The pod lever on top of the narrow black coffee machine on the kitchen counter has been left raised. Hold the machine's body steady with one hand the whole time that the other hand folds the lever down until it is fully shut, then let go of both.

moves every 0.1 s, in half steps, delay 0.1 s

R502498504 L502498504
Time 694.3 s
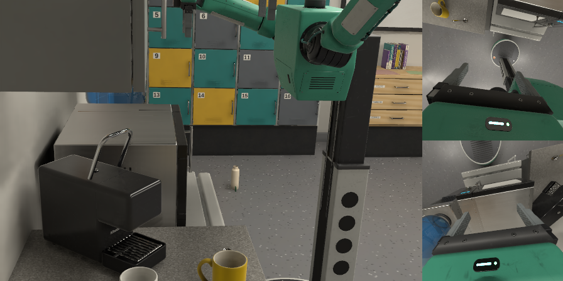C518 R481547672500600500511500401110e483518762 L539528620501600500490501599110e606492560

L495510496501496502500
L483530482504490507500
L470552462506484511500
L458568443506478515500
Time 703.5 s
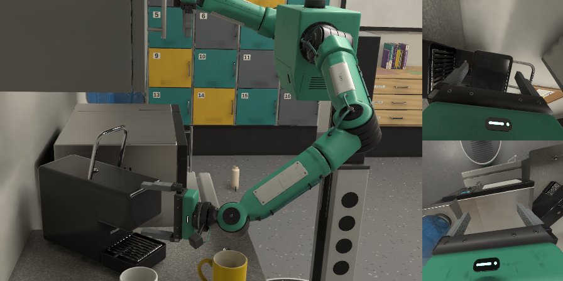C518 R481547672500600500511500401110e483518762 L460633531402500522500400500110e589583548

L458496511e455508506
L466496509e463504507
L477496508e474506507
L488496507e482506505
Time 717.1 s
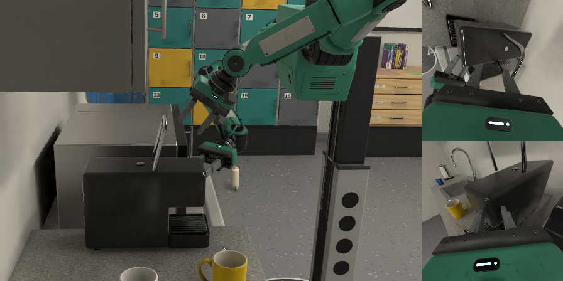C518 R494632588448521418416500554040e501593720 L488594574446583514416447491038e596502553

L463454499
L453466498497498499500
L450492500497498499500
L449514503
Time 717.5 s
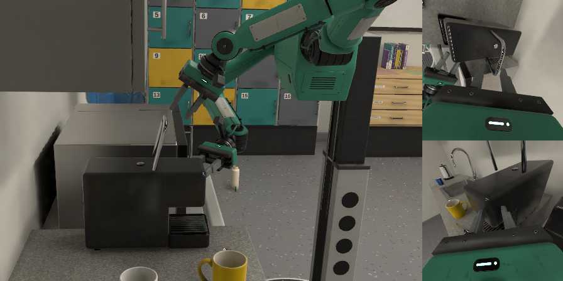C518 R494632588448521418416500554040e501594720 L479586574447584511416447491036e593499554

L461528503498500501500
L474528503498500501500
R494498501 L486520503
L492512502498498501500
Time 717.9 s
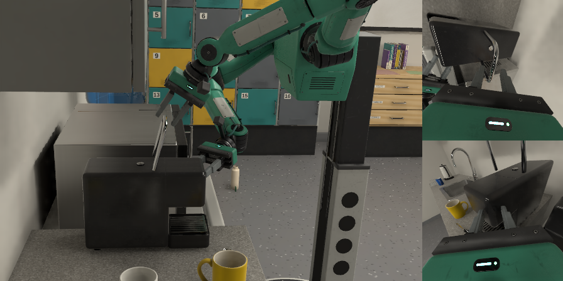C518 R494632588448521417416500554040e501594720 L471592574447584510415447492036e581500555

L496506502
hold
hold
hold
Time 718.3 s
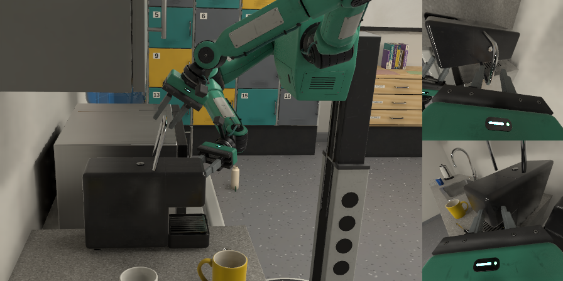C518 R494632588448521418416500554040e501594720 L471593574447584509416447491036e579499555

hold
L504500503500500500472
L505502502
L513502502501502497500
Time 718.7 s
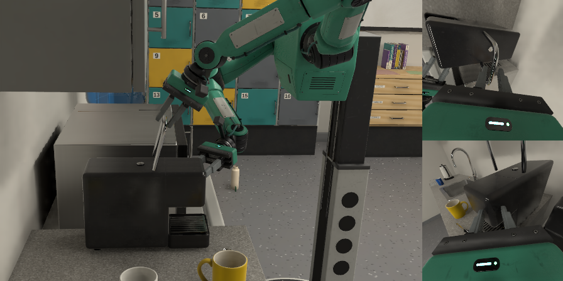C518 R494632588448521418416500554040e501594720 L471593573446584509416447491011e580499555

L521504505501500493500
L535510506501500488500e505496502
L545516507500500484500
L549522507501500481500
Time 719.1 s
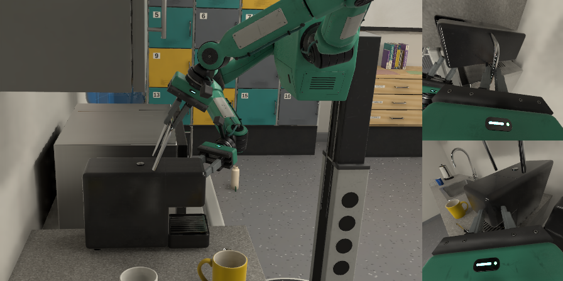C518 R494632588447521418416500554040e501593720 L476595574452587509413452492011e581499555

L549526507503500480500
L547532507503500480500
L544536506501500481500
L540540506500500479500
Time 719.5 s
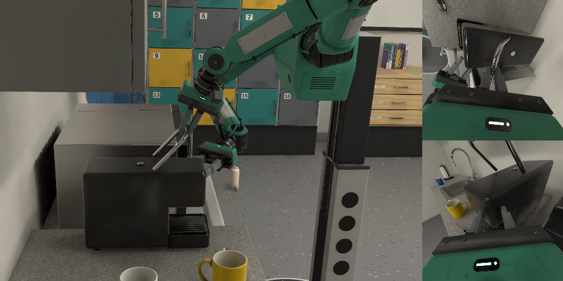C518 R494632588447521418416500554040e501594720 L486601575463592511407464491011e583499555

L537542505500500479500
L531544506501500481500
L528548505501502481500
L521546505501502481500
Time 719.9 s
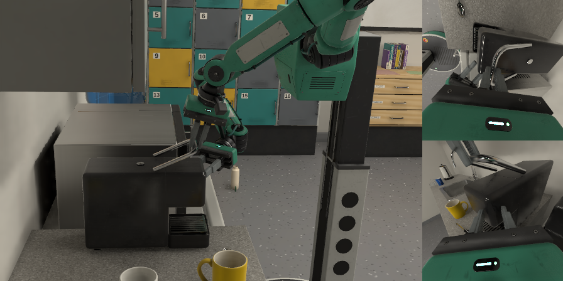C518 R494632588447521418416500554040e501593720 L493610576476596512403477490011e580501554

L516542505502502483500
L511534503501500486500
L509528504501500488500
L506518503
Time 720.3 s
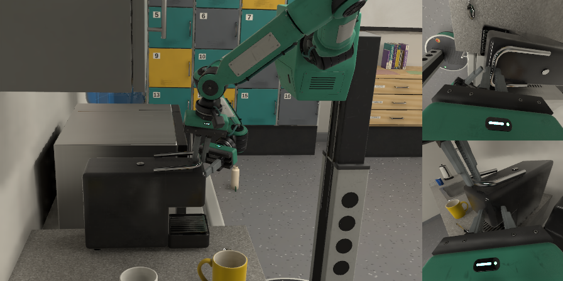C518 R494632588447521418416500554040e501593720 L495619576488598513401489489011e572505553

L508514502500502496500
L508514502
hold
hold
